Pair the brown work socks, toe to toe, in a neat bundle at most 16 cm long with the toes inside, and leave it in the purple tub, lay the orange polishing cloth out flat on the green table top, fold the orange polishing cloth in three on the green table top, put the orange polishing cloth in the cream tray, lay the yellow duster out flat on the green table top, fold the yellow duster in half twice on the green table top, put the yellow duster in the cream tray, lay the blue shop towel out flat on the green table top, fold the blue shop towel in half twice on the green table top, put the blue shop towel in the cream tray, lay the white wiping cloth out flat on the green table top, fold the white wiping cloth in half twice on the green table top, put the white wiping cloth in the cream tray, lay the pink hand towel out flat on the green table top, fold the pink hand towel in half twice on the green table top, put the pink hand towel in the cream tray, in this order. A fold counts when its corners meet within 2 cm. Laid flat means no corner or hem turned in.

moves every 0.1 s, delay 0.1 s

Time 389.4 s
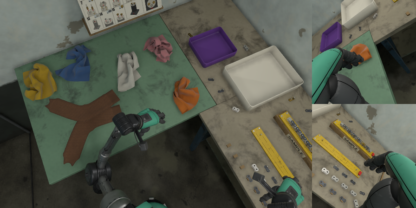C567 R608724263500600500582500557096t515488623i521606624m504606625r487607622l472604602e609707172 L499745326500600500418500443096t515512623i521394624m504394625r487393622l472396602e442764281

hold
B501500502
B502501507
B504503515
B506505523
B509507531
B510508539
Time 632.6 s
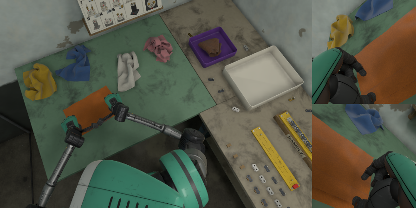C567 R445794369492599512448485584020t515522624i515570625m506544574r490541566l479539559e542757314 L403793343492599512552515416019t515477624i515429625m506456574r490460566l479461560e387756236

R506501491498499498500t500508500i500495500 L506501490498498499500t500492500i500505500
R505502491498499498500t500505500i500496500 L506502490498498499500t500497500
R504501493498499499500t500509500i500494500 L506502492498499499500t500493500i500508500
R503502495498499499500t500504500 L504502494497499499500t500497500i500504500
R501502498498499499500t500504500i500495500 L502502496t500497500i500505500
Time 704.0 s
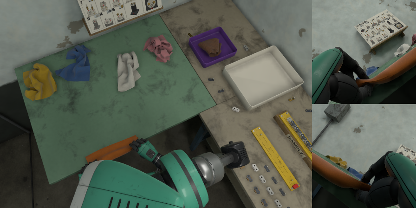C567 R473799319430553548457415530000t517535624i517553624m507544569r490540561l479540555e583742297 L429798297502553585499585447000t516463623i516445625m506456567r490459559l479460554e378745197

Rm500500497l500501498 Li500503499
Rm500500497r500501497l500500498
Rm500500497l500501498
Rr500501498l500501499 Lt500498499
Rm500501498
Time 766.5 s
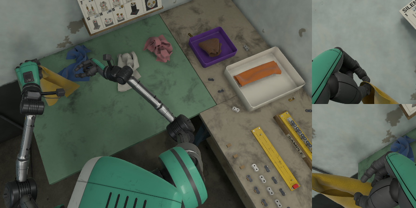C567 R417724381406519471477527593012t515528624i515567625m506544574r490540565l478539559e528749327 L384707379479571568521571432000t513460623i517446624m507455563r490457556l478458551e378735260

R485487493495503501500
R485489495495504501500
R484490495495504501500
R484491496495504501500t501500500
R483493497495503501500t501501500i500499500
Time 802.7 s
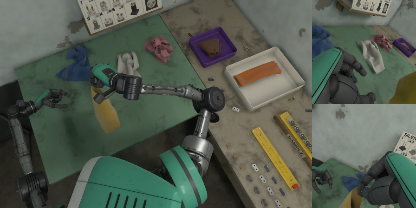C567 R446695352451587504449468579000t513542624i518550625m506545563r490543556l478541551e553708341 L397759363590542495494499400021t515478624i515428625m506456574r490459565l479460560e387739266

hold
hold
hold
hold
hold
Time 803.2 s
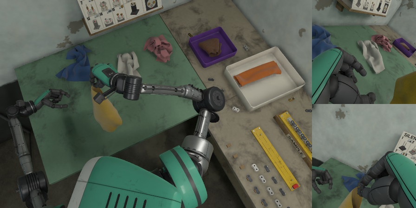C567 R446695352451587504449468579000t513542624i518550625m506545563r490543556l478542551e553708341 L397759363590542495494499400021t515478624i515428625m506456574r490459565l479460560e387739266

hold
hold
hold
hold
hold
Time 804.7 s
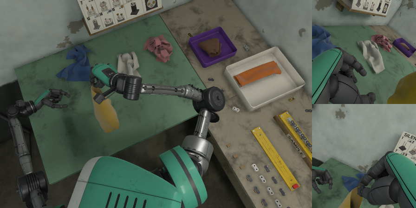C567 R446695352451587504449468579000t513542624i518550625m506545563r490543556l478542551e553708341 L397759363590542495494499400021t515478624i515428625m506456574r490459565l479460560e387739266

hold
hold
hold
hold
hold
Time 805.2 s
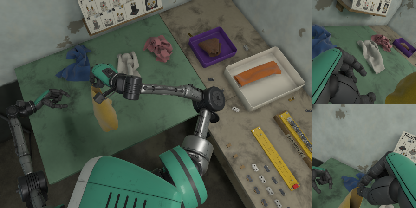C567 R446695352451587504449468579000t513542624i518550625m506545563r490543556l478541551e553708341 L397759363590542495494499400021t515478624i515428625m506456574r490459565l479460560e387739266

hold
R500499500500494499500
R500499500501488499500
R500499501501485499500
R500500501501484499500
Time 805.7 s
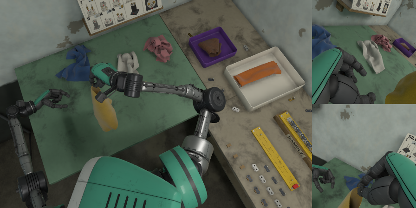C567 R446695352452588500440468573000t512542624i518550625m506545563r490543556l478541551e555709340 L397759363590542495494499400021t515478624i515428625m506456574r490459565l479460560e387739266

R500499501501485498500
R500499501502485498500
R499499500502485499500
R499500501501484499500
R500499501501485499500
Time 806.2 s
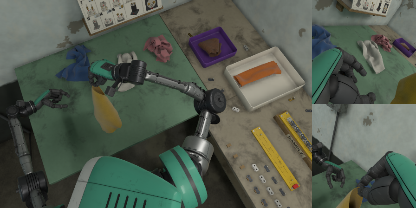C567 R446695352456589490422468554000t512543624i518550625m506545563r490543556l478541551e554711340 L397759363590542495494499400021t515478624i515428625m506456574r490459565l479460560e387739266

R500499501501485498500
R499500501502485498500
R499500501502484498500
R499500500501485499500
R500499500501485499500
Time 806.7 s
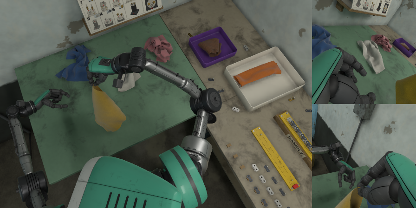C567 R446695352463591481410469530000t512543624i518550625m506545563r490543556l478542551e549712342 L397759363590542495494499400021t515478624i515428625m506456574r490459565l479460560e387739266

R499499500501485498500
R499499501501485498500
R499500500501485498500
R499500500502485499500
R499499500502485499500
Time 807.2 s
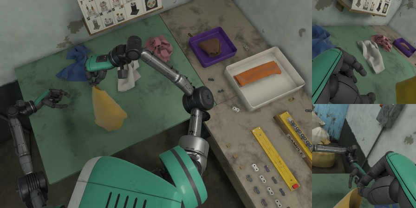C567 R446695352471592474404472505000t512543624i518550625m506545563r490543556l478541551e542712344 L397759363590542495494499400021t515478624i515428625m506456574r490459565l479460560e387739266

R499499501502485498500
R499499500501484498500
R499499500501484498500e483491503
R499500500501485498500
R499500500502485498500
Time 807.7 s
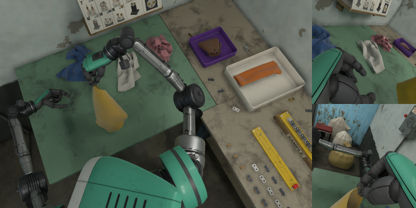C567 R446694352481594470406474478000t512543624i518550625m506545563r490543556l478541551e533708345 L397759363590542495494499400021t515478624i515428625m506456574r490459565l479460560e387739266

R499500500502485498500
R499499500502485498500
R499499500501485498500
R499500500501485498500
R499499500501485498500
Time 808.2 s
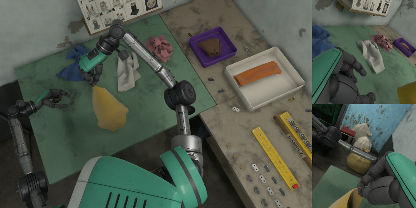C567 R446695352492595469414478454000t512543624i518550625m506545563r490543556l478541551e523704345 L397759363590542495494499400021t515478624i515428625m506456574r490459565l479460560e387739266

R499499499502485499500e484485499
R498499499502485499500e487481499
R499499499502486498500
R500500500501491499500e491488499
R500499500
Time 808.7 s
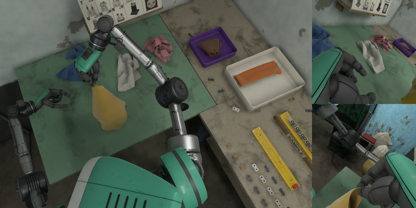C567 R446694352503596471428482433000t511543624i518550625m506545563r490543556l478541551e516697344 L397759363590542494494499400021t515478624i515428625m506456574r490459565l479460560e387739266

R501499500500499500500
hold
hold
hold
hold
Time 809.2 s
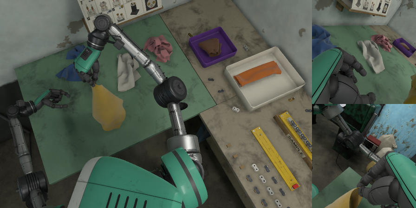C567 R446694352503596471429481432000t511543624i518550625m506545563r490543556l478541551e516696344 L397759363590542495494499400021t515478624i515428625m506456574r490459565l479460560e387739266

hold
hold
hold
hold
hold
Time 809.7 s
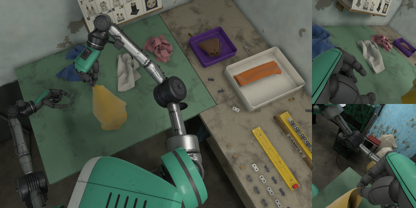C567 R446694352503596471429481432000t511543624i518550625m506545563r490543556l478541551e516696344 L397759363590542495494499400021t515478624i515428625m506456574r490459565l479460560e387739266

hold
hold
hold
hold
hold
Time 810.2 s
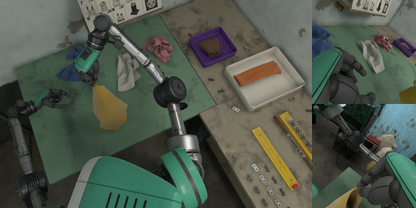C567 R446694352503596471429481432000t511543624i518550625m506545563r490543556l478541551e516696344 L397759363590542495494499400021t515478624i515428625m506456574r490459565l479460560e387739266

hold
hold
hold
hold
hold
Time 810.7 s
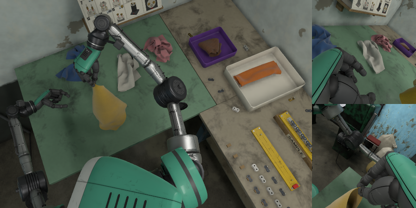C567 R446694352503596471429481432000t511543624i518550625m506545563r490543556l478541551e516696344 L397759363590542495494499400021t515478624i515428625m506456574r490459565l479460560e387739266

hold
hold
hold
hold
hold
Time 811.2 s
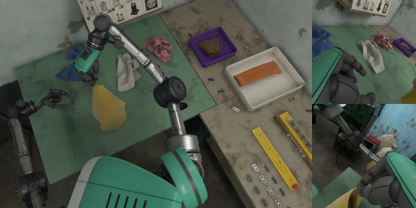C567 R446694352503596471429481432000t511543624i518550625m506545563r490543556l478541551e516696344 L397759363590542495494499400021t515478624i515428625m506456574r490459565l479460560e387739266

hold
hold
hold
hold
hold
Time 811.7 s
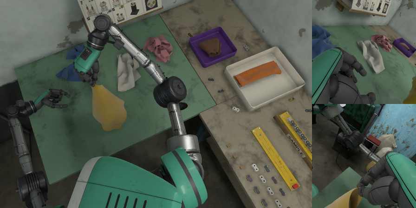C567 R446694352503596471429481432000t511543624i518550625m506545563r490543556l478541551e516696344 L397759363590542495494499400021t515478624i515428625m506456574r490459565l479460560e387739266

hold
hold
L507500498500499499500
L514500497500498497500t500499500
R500500499 L518501495500498496500i500501500
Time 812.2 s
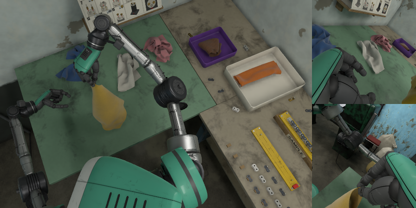C567 R446694353503596471429481432000t511543624i518550625m506545563r490543556l478541551e516696344 L399759363591541496495499400021t515478624i515428625m506456574r490459565l479460560e387741264

L518500495500498496500
L518500496500498496500t500496500i500504500l500500499
L518500496500498496500t500499500i500501500l500501500
L518500496500498496500t500497500i500503500
L518500496500498496500t500501500i499500500e503512488
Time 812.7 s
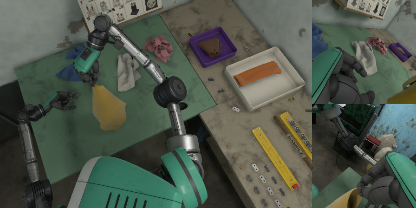C567 R446694352503596471429481432000t511543624i518550625m506545563r490543556l478541551e516697344 L408759361594535499499500400017t515475624i515430625m506456574r490459565l479461560e390749258

L518500496500498495500
L518500496500498495500t501500500i500501500
L518499496500498496500t500499500i500501500
L518500496500498496500t500501500
L518501496500498496500t500496499i501505499m500500499l500500499
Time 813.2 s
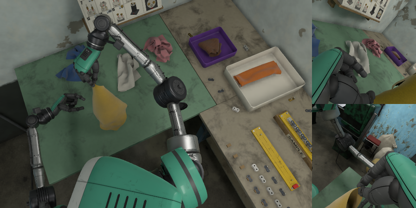C567 R446694352503596471429481432000t511543624i518550625m506545563r490543556l478542551e516697344 L418759359596528502503500400017t515475624i515431625m506456574r490459565l478461560e393755253

L517500496500498496500t500499500i500501500m499500500l501500500
L511500497m500500501
Lm500500501
hold
hold
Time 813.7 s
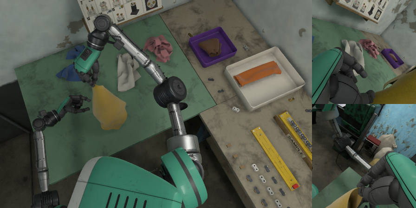C567 R446694352503596471429481432000t511543624i518550625m506545563r490543556l478541551e516697344 L422759358597525504504499400015t515474624i515432625m506457574r490459565l479461560e395757250

L500499500
hold
hold
hold
hold
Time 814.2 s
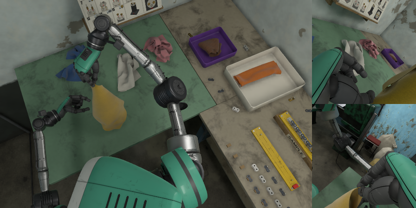C567 R446694352503596471429481432000t511543624i518550625m506545563r490543556l478541551e516697344 L422759358597525504504499400015t515474624i515432625m506457574r490459565l479461560e395757250

hold
hold
L506500499500499499500
L513499499500498499500
L516499498500497499500
L515498499501497499500
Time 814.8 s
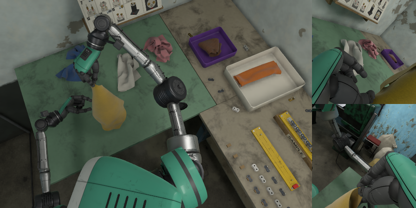C567 R446694352503596471429481432000t511543624i518550625m506545563r490543556l478541551e516697344 L426759358597524506507500400015t515474624i515432625m506457574r490459565l479461560e396759249

L514499499500498498500
L513499500500498498500
L511499500500498499500
L510500500500498499500
L508499500
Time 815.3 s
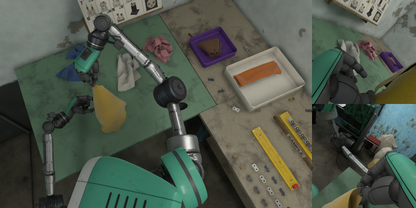C567 R446694352503596471429481432000t511543624i518550625m506545563r490543556l478542551e516697344 L432758358597522510510500401015t515474624i515432625m506457574r490459565l479461560e399761246

L507500501
L506499501500499500500
L506500501
L506500501
L506500501
